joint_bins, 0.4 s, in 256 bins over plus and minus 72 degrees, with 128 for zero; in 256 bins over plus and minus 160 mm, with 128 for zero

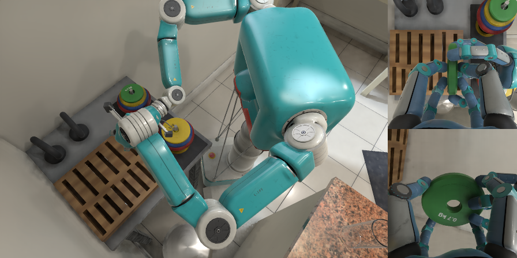R joints 95 20 -102 94 -21 -56 147, 545 140 979, 74 67 0, 24 -27 93, 86, tips 0 -49 123, 51 0 123, 0 50 123, -48 0 123. L joints 68 47 -34 100 -104 90 -34, 541 152 1013, 34 -38 -86, -11 -93 36, 23, tips 0 18 123, 18 0 123, 0 -18 123, -19 0 123. Torso joints 381. Base. Camera 382 499 1670, -7 -47 -88, -99 11 2

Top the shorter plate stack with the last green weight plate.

128 128 128 128 128 128 128 143 128 128 128 128 128 128 128 128 128 128 128 128 129 129 129 128 129 129 128 49 128 128 128 128 128 128 128 128 128 128 128 128 128 128 128 128
